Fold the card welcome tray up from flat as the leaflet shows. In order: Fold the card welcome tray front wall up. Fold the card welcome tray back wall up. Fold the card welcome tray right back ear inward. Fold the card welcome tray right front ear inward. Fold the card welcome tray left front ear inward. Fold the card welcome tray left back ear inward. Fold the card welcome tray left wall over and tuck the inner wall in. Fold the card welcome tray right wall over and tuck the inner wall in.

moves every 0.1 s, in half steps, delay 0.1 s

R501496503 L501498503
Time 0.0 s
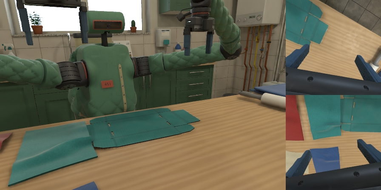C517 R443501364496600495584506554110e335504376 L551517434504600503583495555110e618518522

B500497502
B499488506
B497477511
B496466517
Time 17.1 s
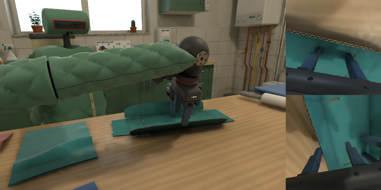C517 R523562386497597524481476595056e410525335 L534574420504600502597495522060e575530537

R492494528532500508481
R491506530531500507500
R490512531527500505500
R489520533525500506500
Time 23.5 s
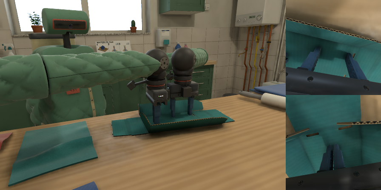C517 R504573400504600495480506598004e403521333 L535574419504600501597495522060e575530537

R497524498 L506508499500502500469
L508480498
L511450497
L514424504e497468505
L522420518
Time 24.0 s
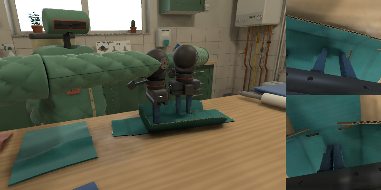C517 R504573400504600495480506598004e403521333 L536570419504600501598496521029e575529537

L542438543
L559470565
L563492580e497512588
L560504585
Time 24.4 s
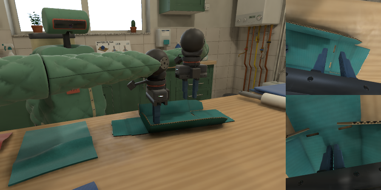C517 R504573400504600495480506598004e403520333 L545558427504600501598496521029e574525548

L553524571
L542546550
L525560520
L509562489e504522490
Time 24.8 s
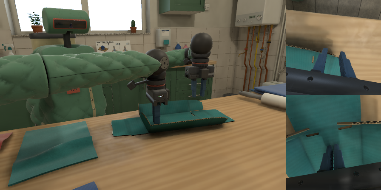C517 R504573400504600495480506598004e403520332 L557564442504600501598496521029e573530565

L504544455
L505522432
L497520422
L480524426
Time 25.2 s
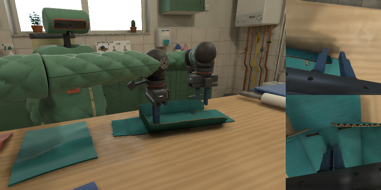C517 R504573400504600494480506598004e403520332 L560570436504600500598496521027e574531559

R497524501 L458524443
L443520460e503500446
L435500476
L433492486
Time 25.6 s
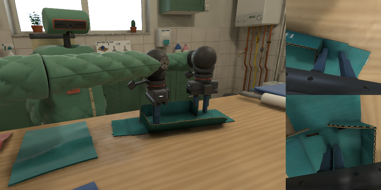C517 R504573400504600495480506598004e403520333 L553574423504600501598496521028e575532546

L440494493
L457496494
L504494490
L553488486
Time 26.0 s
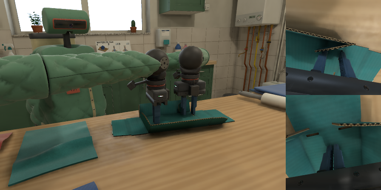C517 R504573400504600495480506598004e403520333 L541574421505600501598495521029e575530541

L583476484e499494497
L591462479
L581442465
L561438448
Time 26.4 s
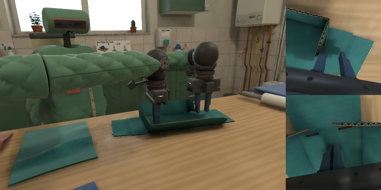C517 R504573400504600494480506598004e403520332 L557569417504600501598496521029e575529541

L543448423
L531468401e488482398
L520500404
L515528420
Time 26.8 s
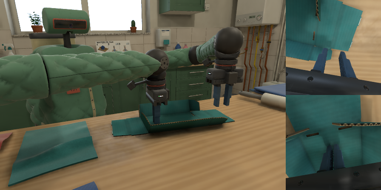C517 R504573400504600495480506598004e403520332 L567559402504600501598496521029e573524526

L510556454
L505570489
L492558535
L479548574
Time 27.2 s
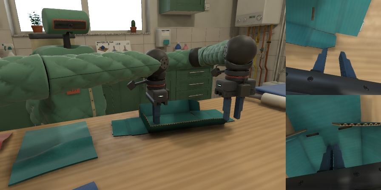C517 R504573400504600495480506598004e403520333 L570567391504600501598496522028e572528517

L465522579e510512563
L450506558
L438500532
L431498509
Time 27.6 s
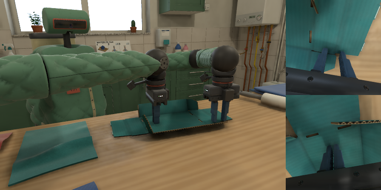C517 R504573400504600494479506598004e403520332 L564573405505600500598495521029e575530530

L433496491
L437494484
L443496481
L459496486
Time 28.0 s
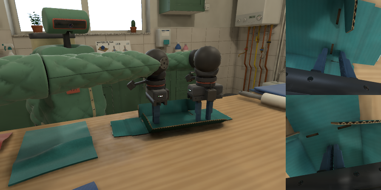C517 R504573400504600495479506598004e403520332 L550573404505600501598495521029e574530527

L498494511e500498504
L540488537
L573484553
L587482557499500502526
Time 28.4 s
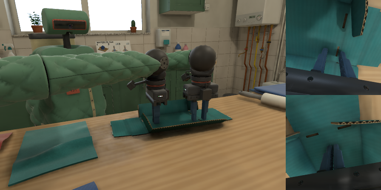C517 R504573400504600495479506598004e404521333 L549572406505600501598495521029e574529529

L594486554499500506500e503508559
L590492545499500509500
L561498526499500506500
L529504514
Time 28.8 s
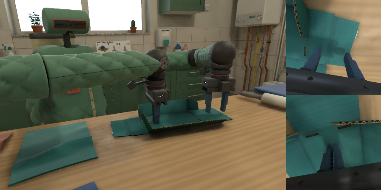C517 R504573400504600494479506598004e403520333 L569570417500600500598500521055e575530542

L505510503500500500500
L497516498
L497512498
hold
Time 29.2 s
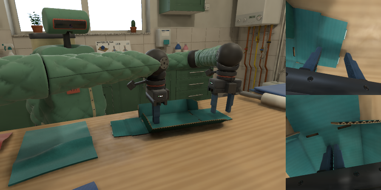C517 R504573400504600495479506598004e403520332 L573572419499600500598501521055e575532545

L497498501
hold
hold
hold
R499506497 L473488495501496494496
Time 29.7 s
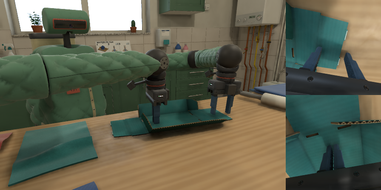C517 R504573400504600495479506598004e403520333 L573573419499600500598501521055e575533545

R500486496500500500540 L445478489502492489500
R500462486503496499540e496488500 L422480475503494492500
R499440476509494501540 L403488463
R504442453517496503540 L393498464
